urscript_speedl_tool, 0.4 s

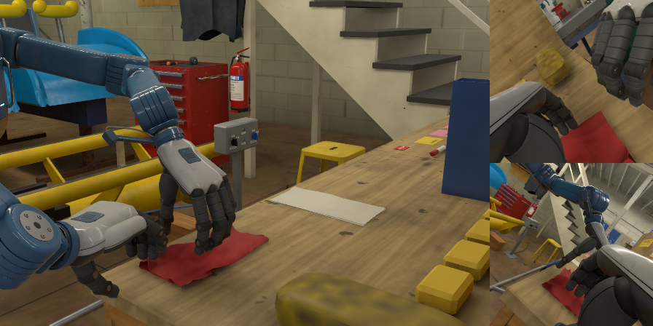R -214 420 798, 19 86 47, 35 -51 79, 60, tips 21 26 176, 30 107 178, 6 107 178, -17 108 173, -39 110 155. L -113 424 928, -1 100 -3, -74 1 67, 97, tips 17 15 175, 29 -103 178, 6 -104 178, -18 -105 172, -39 -108 155. Camera 1345, 0 28 96, 100 1 0

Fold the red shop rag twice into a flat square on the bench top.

speedl(in_tool([0.000, 0.000, 0.000, 0.00, 0.00, 0.00]), a=5) # right
rq_move(144) # right
set_thumb([0.000, 0.000, 0.000]) # right
set_index([0.000, 0.000, 0.000]) # right
set_middle([0.000, 0.000, 0.000]) # right
set_ring([0.000, 0.000, 0.000]) # right
set_little([0.000, 0.000, 0.000]) # right
speedl(in_tool([-0.193, 0.017, -0.028, -0.01, -0.03, 0.09]), a=5) # left
rq_move(72) # left
set_thumb([0.000, 0.000, 0.000]) # left
set_index([0.000, 0.000, 0.000]) # left
set_middle([0.000, 0.000, 0.000]) # left
set_ring([0.000, 0.000, 0.000]) # left
set_little([0.000, 0.000, 0.000]) # left
